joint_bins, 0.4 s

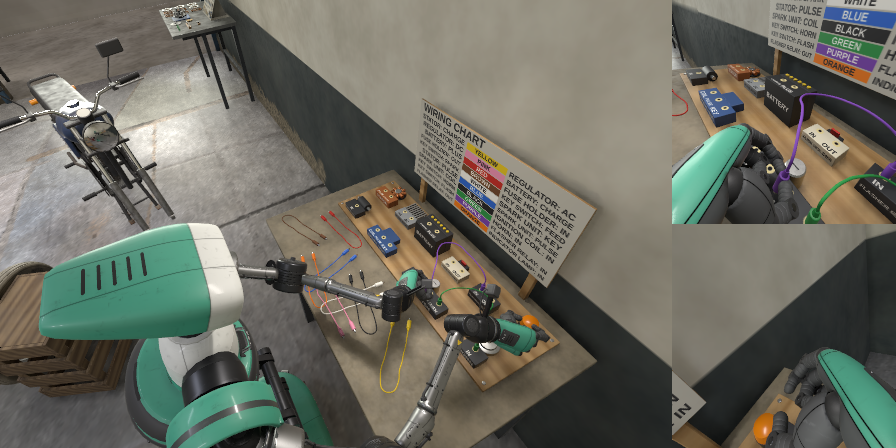R joints 70 34 -52 76 7 -64 129, 777 -266 140, 78 27 -56, 33 -94 0, 12, tips 18 28 106, 17 66 108, 7 43 74, -10 40 66, -21 40 59. L joints 63 -3 -59 72 -13 -95 132, 663 -32 72, 66 -21 -72, -35 -94 -5, 0, tips 18 -35 106, 19 -56 108, 7 -45 63, -10 -43 56, -22 -42 51. Torso joints 205. Base. Camera 210 -459 984, 26 64 -72, 89 -45 -8

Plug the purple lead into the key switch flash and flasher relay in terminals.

128 128 128 129 128 127 128 31 128 128 128 128 128 128 128 128 128 128 128 128 128 128 128 141 125 118 106 141 140 139 0 128 128 128 128 128 128 128 128 128 128 128 128 128 128 128 127 128 128 128
